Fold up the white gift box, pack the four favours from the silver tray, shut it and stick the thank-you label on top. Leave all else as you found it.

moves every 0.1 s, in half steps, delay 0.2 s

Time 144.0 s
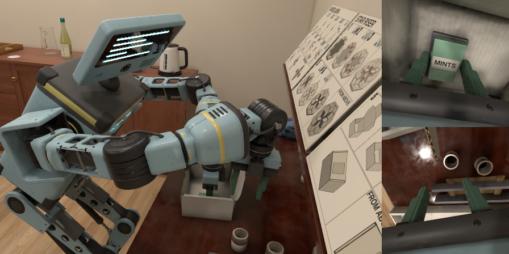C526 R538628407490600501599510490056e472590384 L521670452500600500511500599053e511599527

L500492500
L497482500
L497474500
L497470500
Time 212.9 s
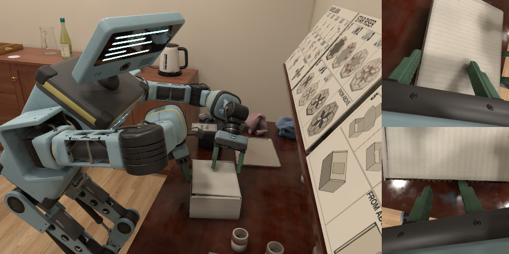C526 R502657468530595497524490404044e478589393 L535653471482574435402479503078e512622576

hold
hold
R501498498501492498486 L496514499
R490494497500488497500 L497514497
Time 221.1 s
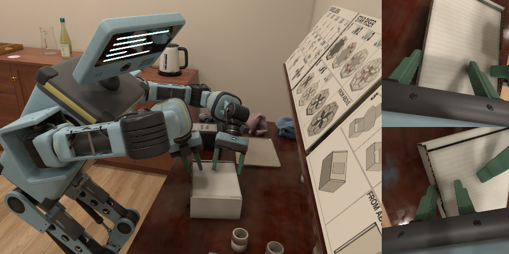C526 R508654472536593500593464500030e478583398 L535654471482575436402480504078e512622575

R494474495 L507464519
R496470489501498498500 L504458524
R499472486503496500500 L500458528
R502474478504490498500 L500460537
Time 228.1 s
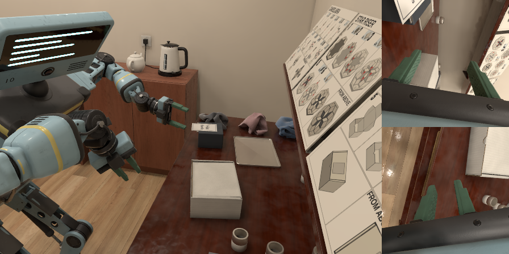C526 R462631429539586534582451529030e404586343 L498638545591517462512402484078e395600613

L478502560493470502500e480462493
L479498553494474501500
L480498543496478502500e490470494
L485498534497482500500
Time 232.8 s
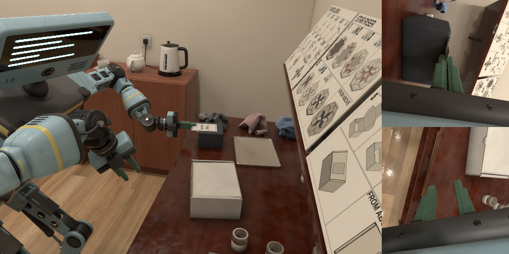C526 R462631429539586534582451529030e404586343 L510655566600500497500400500000e407613611

L497492500501500506500
L496492502501500506500
L496490502501500506500
L496488499501500506500
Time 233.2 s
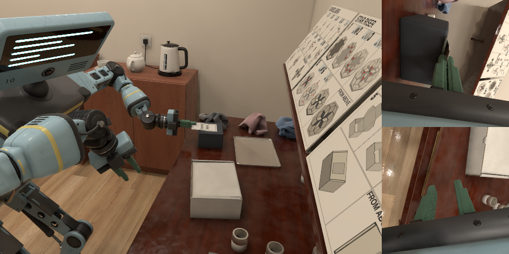C526 R463631429539586534582451529030e404586343 L510654566600504497504400500000e406611611

L497486497
L497484500500500503500
L497482500499500504500
L497482500
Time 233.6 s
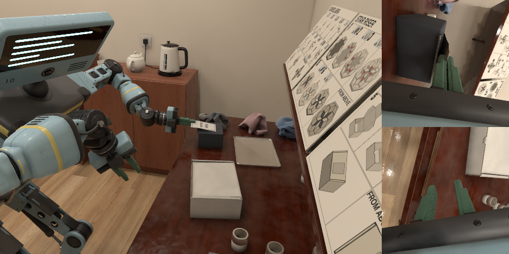C526 R463631429539586534582451529030e404586343 L509651566600508497508400500000e404608611

L497484500500500503500
L499490502
hold
L500500500
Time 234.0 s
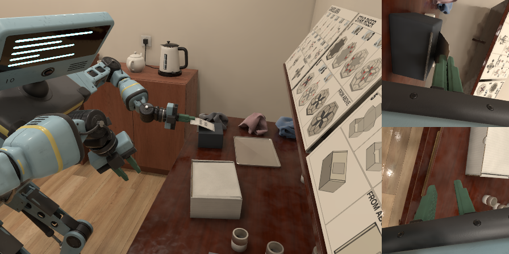C526 R463631429539586534582451529030e404586343 L508647566599510497510401500000e402606612

hold
R500500500500500500470 L501498498
L503484497501500498500
L505470494500500497500
L506464492499500494500
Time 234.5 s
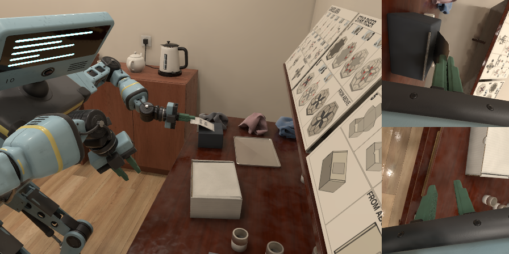C526 R463631429539586534582451529021e404586343 L508647566599510497510401500000e402605612

L505464491
R503500500 L506466490501500496500
R507500501 L508468484499500494500
R520502501501498498500 L508480468
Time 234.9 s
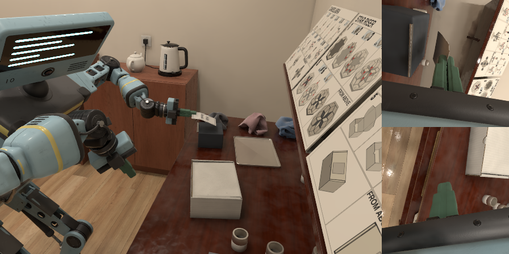C526 R463631429539586534582451529000e404586343 L509639564600507497507400500000e401604612

R533504501503496497500 L507490451
R541504501503496497500 L506494440
R544502500503494497500 L504494436
R544502503503494497500 L503494434501498498500
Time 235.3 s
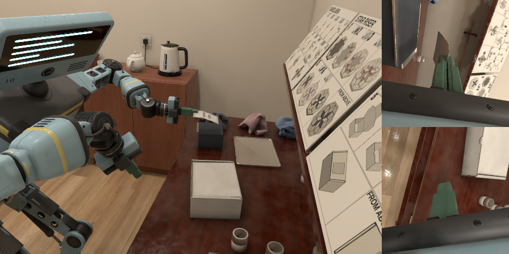C526 R468632429539585536581450530000e406588344 L511635556600505497505400500000e405608611

R544502503501496496500 L503494434
R546502502501496496500 L503496437
R546502502503496497500 L503494437498500499500
R544502503503494497500e518506515 L503496434
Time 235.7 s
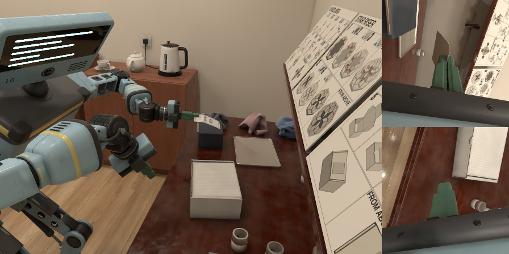C526 R477632430540583538579448532000e410590346 L512634542600505498505400499000e414618608

R544504503503494497500 L503498434
R544504500501496496500 L503498437e552542460
R544502500503496497500 L501498436
R543500502503496497500 L501498436501498498500
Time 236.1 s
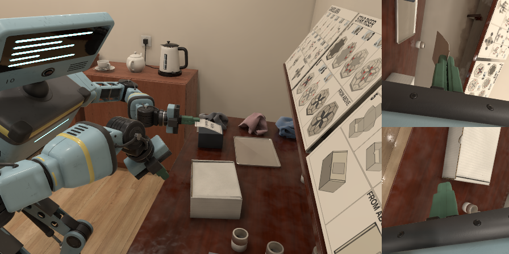C526 R487633430540582541576446535000e414592349 L512633529600504498504400500000e424629601

R544502503503496497500e519506518 L501498436
R541506503501496496500 L503500437
R540506505501496496500 L504502439498500499500
R539510504501496498500 L504506439
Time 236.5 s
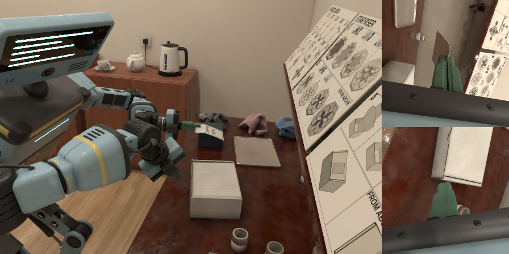C526 R495633431540581544575444536000e418595353 L513633516600504499504400499000e435637591

R539506504503496497500 L504500439
R540506505503496497500 L503500437e540520442
R540506505501496496500e521508525 L501498436
R540508508501496496500 L501498436
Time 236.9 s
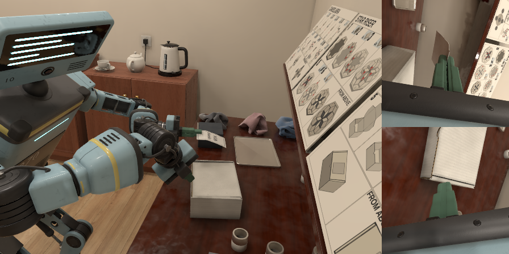C526 R505635432540579546572441538000e423597358 L514633501600503499503400500000e443644578

R540504508503496497500 L502498439
R540508508503496497500 L500498440
R539512509503496497500 L502498439
R539508509501496496500 L503498437500498500500e521504434
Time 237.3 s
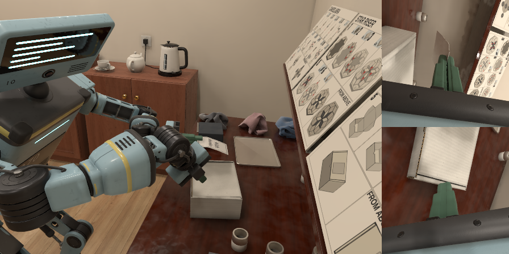C526 R514636433540578549569439539000e427600363 L514633488600503499503400500000e450648565

R539506509501496496500 L501500436
R538506508503496497500 L500502438
R538510508501496498500 L500504438
R542508506500496497500 L499502439
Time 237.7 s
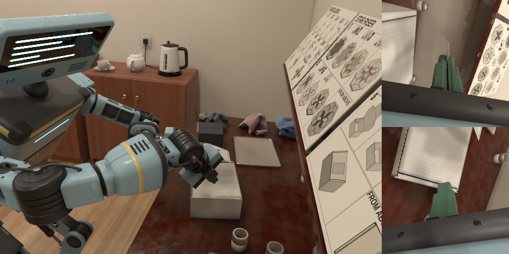C526 R522638435540576551566437541000e432603371 L514633474600503500503400500000e455649551

R540508508501496496500 L498502443e511496444
R525506505 L498500465
L499500486
hold
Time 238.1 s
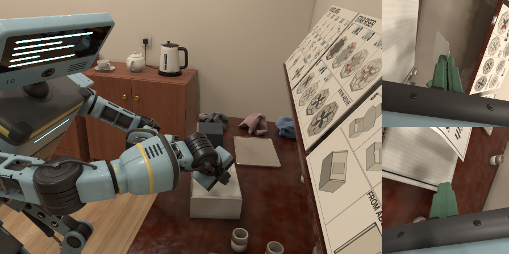C526 R529640436540575553564436543000e436606381 L514633463600503500503400500000e457650538

hold
R503502505 L503510500
R505506512 L508522499500500503500
R506508515 L508528499
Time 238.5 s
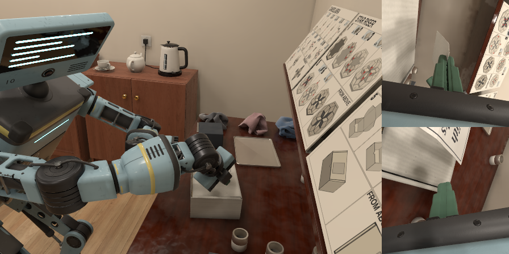C526 R530640437540575553564436542000e436606382 L514633462600503500503400500000e457650537

R504506514 L507526501
R504506517 L506526502
R506506521 L506526502500500503500
R508508525 L506524502
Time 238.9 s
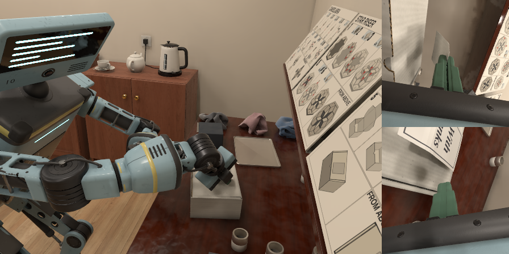C526 R531641439540575553564436542000e437607385 L516639461600504500504400500000e456652537

R507510529 L504522501
R507510532 L503520500500500503500
R506510534 L500520497499500504500
R506512531 L498518499499500507500
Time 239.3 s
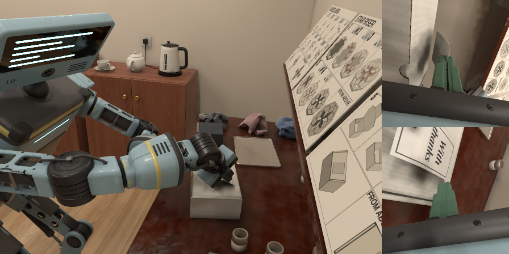C526 R533643445540575553564436542000e439608390 L517644462600506500506400500000e455654538

R504512527 L499514502501500508500
R501512524e503498518 L499510502501500508500
R501512524 L497512500499500510500
R502510525 L496510499499500510500
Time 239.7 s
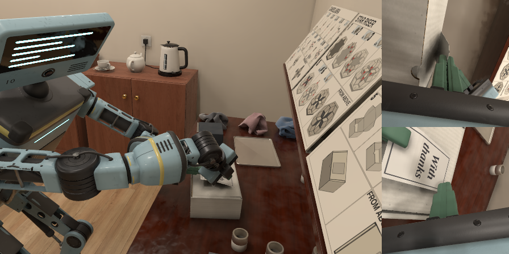C526 R534645451540575553564436542000e440609397 L517647462599510500510401500000e454655537

R501512527 L497510500501500511500
R503510528 L498510499501500511500
R502510525 L498510499499500510500
R500508518
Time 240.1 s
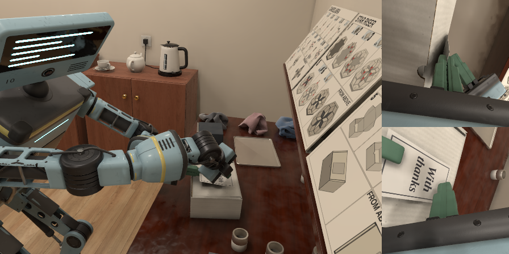C526 R534648457540575553564436542000e440609401 L516650462598519500519402500000e454655537

hold
hold
hold
R500506500
R499510502
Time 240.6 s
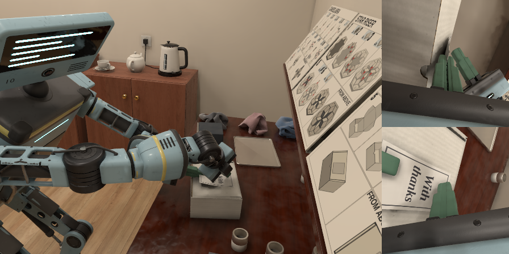C526 R534649460540575553564436542000e440610405 L516651462598522500522402500000e454655537

R499514502
R499514502
R497512500
R498508499
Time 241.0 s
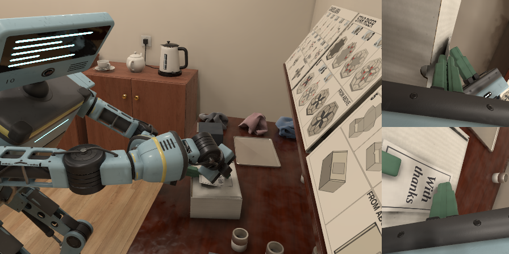C526 R534651460540575553564436542000e440611405 L516651462598522500522402500000e454655537

R501510498
R501512498
R501512498 L500502500
hold
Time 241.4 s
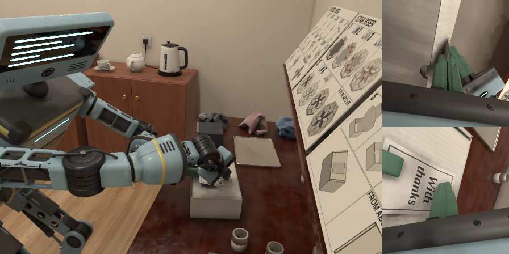C526 R534652461541574553563435542000e440612404 L516651462598522500522402500000e454655537

hold
hold
L500500500500500500514
L500500500500500500508
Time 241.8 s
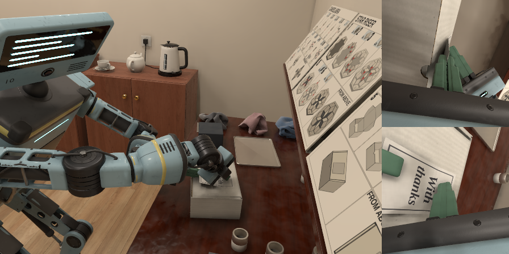C526 R534653461541574553563435542000e440612404 L516651462598522500522402500000e454655537

hold
hold
hold
hold
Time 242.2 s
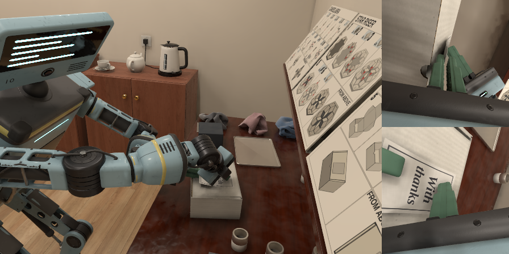C526 R534653461541574553563435542000e440612404 L516651462598522500522402500006e454655537

hold
hold
L504502501
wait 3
L496498499
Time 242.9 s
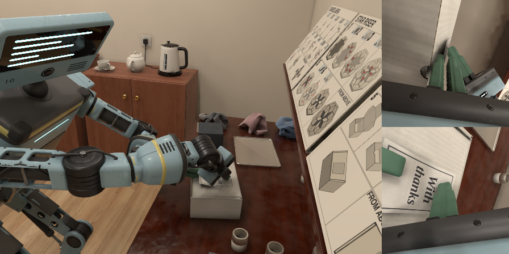C526 R534653461541574553563435542000e440612404 L516651462598522500522402500006e454655537

L487496500
L483496499e503496500
L484496500
L487494500
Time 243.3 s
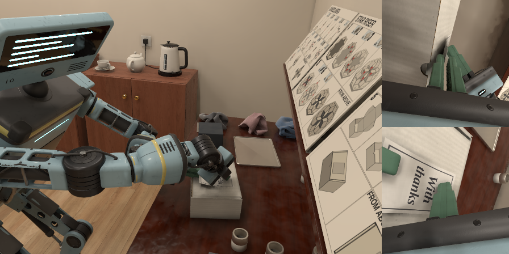C526 R534653461541574553563435542000e440612404 L515651462598522500522402500006e454656537

L484494500
L484496500
L483496499
L479492500
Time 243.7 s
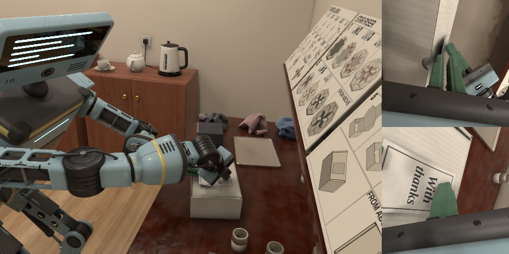C526 R534653461541574553563435542000e440612404 L511649462598522500522402500006e454655537

L475488502
L472484503
L469484503
L468484504500500497500
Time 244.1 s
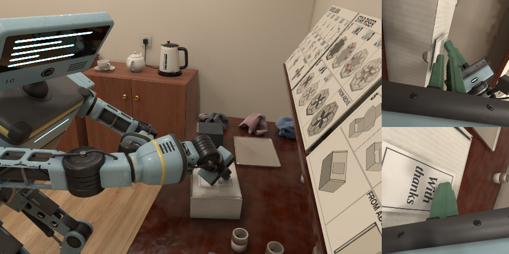C526 R534653461541574553563435542000e440612404 L505647462598522500522402500006e454656537

L469484506
L482490503
hold
hold
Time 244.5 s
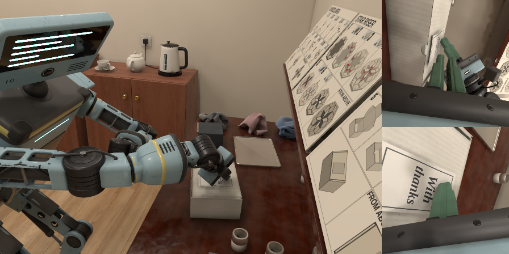C526 R534653461541574553563435542000e440612404 L499644463598521500521402500006e454656536

hold
R500504497
R497498497
R491492498
R487490497
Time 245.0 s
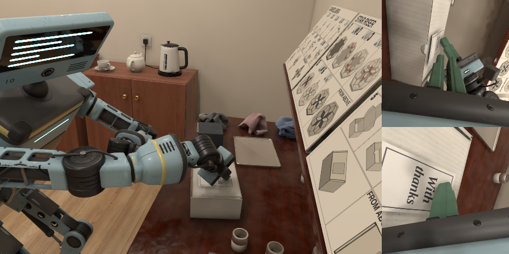C526 R534652461541574553563435542000e440612404 L498643463598521500521402500006e454656536

R482488500
R476492501e495486459
R470496501
R472498500
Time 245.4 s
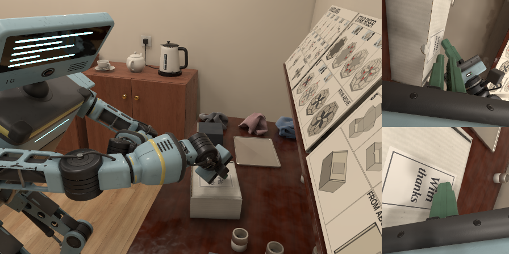C526 R531651460541575553564435542000e440611398 L498643463598521500521402500006e454656536

R482502500
R490508499
R494514501
R497514500
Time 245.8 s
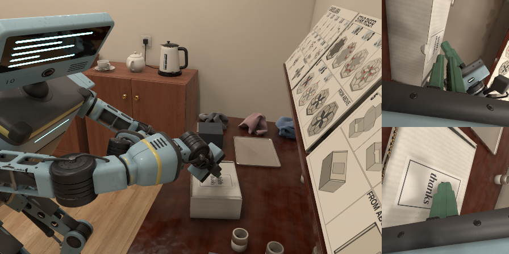C526 R526650460541575553564435542000e439609391 L498643463598521500521402500006e454656536

R498512499
R497510500
hold
R497508500
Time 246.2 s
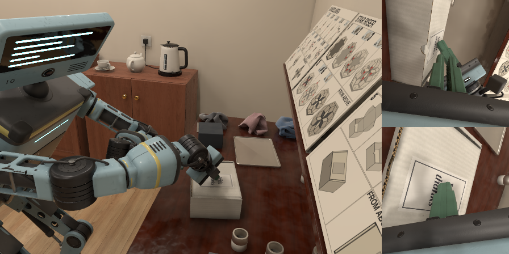C526 R525653460540575553564436542000e439610390 L498643463598521500521402500006e454656536

hold
hold
R497502500
R497496500
R493492499
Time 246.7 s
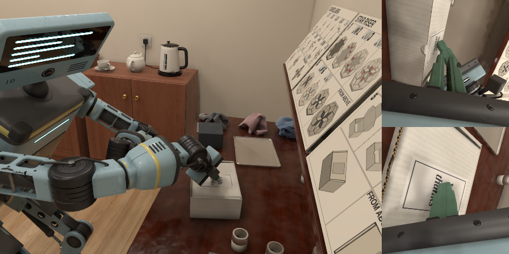C526 R525653460541574553563435542000e438611389 L498643463598521500521402500006e454656536

R489488501
R482488500
R474492499
R473498498
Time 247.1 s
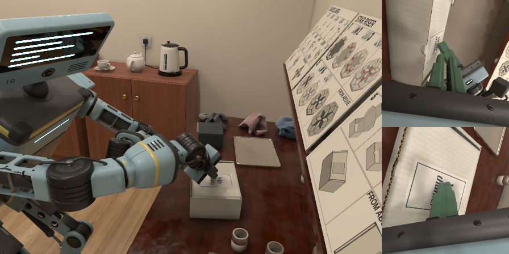C526 R524651460540575553564436542000e438610388 L498643463598521500521402500006e454656536

R472502500e492488475
R479506500
R487508500
R493512502
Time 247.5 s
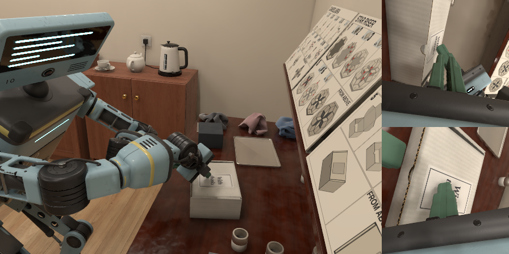C526 R518651460540575553564436542000e437607383 L498643463598521500521402500006e454656536

R496510502
R497510500
R498510499
hold
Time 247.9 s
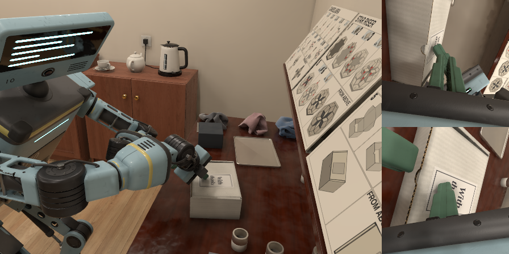C526 R516653461540575553564436542000e436608381 L498643463598521500521402500006e454656536

R500506500
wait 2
R500498497
R498490496
R499482494
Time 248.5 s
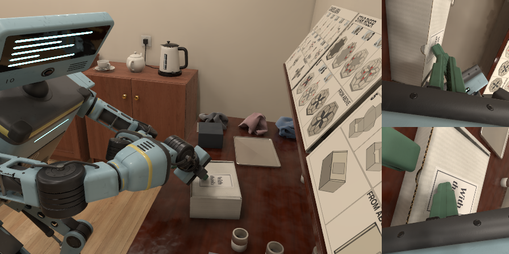C526 R516653460541574553563435542000e436608381 L498643463598521500521402500006e454656536

R501476493
R503468481
R504462470
R507456464
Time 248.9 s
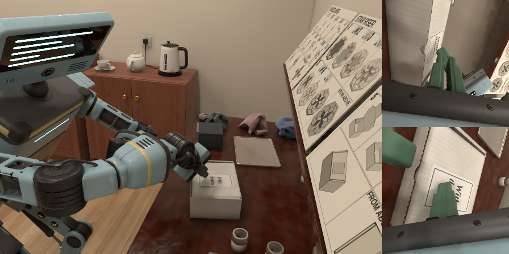C526 R516649459540575553564436542000e436607380 L498643463598521500521402500006e454656536

R507456467e493478486
R505470478
hold
R500500500
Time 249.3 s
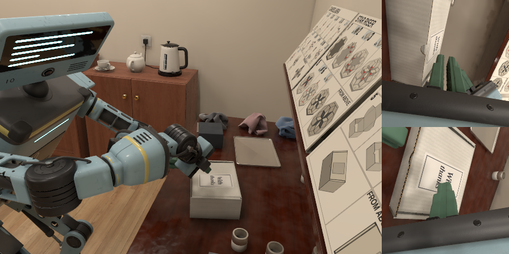C526 R517641452540575553564435542000e434603377 L498643463598521500521402500006e454656536

hold
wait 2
R494490485500500500540 L498490512501500498540
R487480471500500500540 L495480522500500497540
R487474463500500500540 L493476528500500497540
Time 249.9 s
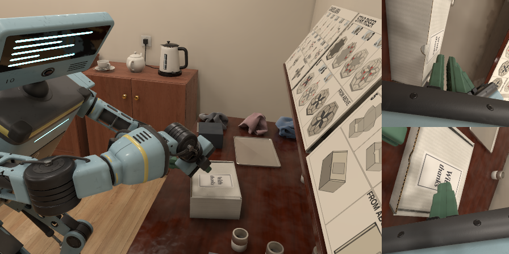C526 R517639452540575553564436542000e434602376 L498643463598521500521402500006e454656536

R485476464500500500540 L491476526500500497540e508488522
R485476464502500501540 L496476530500500497540
R481476466500502503540e482482472 L500478534500500497540
R476478469497504503540 L504476545500500497540e498486543
